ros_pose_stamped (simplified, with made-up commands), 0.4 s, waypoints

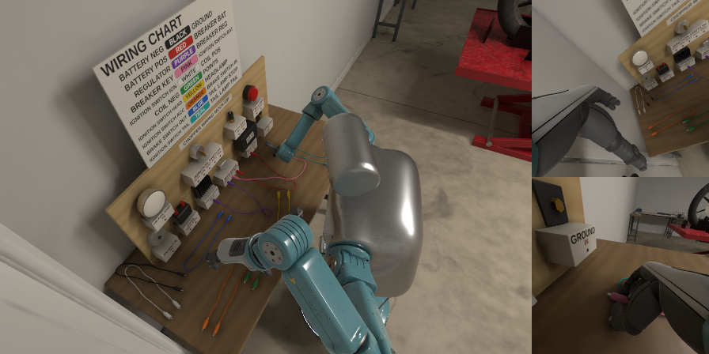R 447 -456 798, 53 -23 -82, -40 -92 1, 9, tips 17 29 105, 18 63 106, 6 43 72. L 328 341 1283, 0 0 -100, -100 0 0, 96, tips 15 12 123, 21 -106 124, 4 -106 125. Base. Camera 171 576 1927, 20 -59 -78, -97 -25 -6
right_pose: {position: {x: 0.4466, y: -0.4561, z: 0.7983}, orientation: {x: 0.934, y: -0.192, z: 0.295, w: 0.064}}
right_gripper: {position: 0.0090}
right_thumb: {thumb_x: 0.0172, thumb_y: 0.0292, thumb_z: 0.1052}
right_index: {index_x: 0.0180, index_y: 0.0631, index_z: 0.1061}
right_middle: {middle_x: 0.0062, middle_y: 0.0432, middle_z: 0.0719}
left_pose: {position: {x: 0.3283, y: 0.3414, z: 1.2828}, orientation: {x: -0.707, y: 0.707, z: 0.000, w: 0.000}}
left_gripper: {position: 0.0960}
left_thumb: {thumb_x: 0.0151, thumb_y: 0.0120, thumb_z: 0.1231}
left_index: {index_x: 0.0212, index_y: -0.1056, index_z: 0.1242}
left_middle: {middle_x: 0.0041, middle_y: -0.1062, middle_z: 0.1253}
base: {forward: 0.0000, left: 0.0000, turn_left: 0.000}

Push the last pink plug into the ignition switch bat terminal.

right_pose: {position: {x: 0.4475, y: -0.4542, z: 0.7951}, orientation: {x: 0.934, y: -0.191, z: 0.294, w: 0.060}}
right_gripper: {position: 0.0111}
right_thumb: {thumb_x: 0.0172, thumb_y: 0.0286, thumb_z: 0.1065}
right_index: {index_x: 0.0167, index_y: 0.0665, index_z: 0.1081}
right_middle: {middle_x: 0.0062, middle_y: 0.0432, middle_z: 0.0731}
left_pose: {position: {x: 0.3289, y: 0.3414, z: 1.2828}, orientation: {x: -0.707, y: 0.707, z: 0.000, w: 0.000}}
